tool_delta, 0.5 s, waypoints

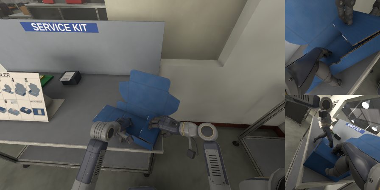R 72 547 284, -42 88 21, -80 -47 37, 60, tips 15 10 125, 21 84 125, 4 86 125, -12 84 121, -27 86 110. L -93 609 311, -1 100 1, -41 1 -91, 96, tips 16 8 122, 21 -106 124, 4 -107 125, -12 -106 122, -28 -104 103. Base. Camera 1476, 0 70 71, 100 0 0

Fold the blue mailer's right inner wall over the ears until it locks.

R499501501503501500461t501527496i500483499m501488500r500491500l499490500 L503504511494501501489t499500500i500500500m501509503r500500500l500499500 B500499500
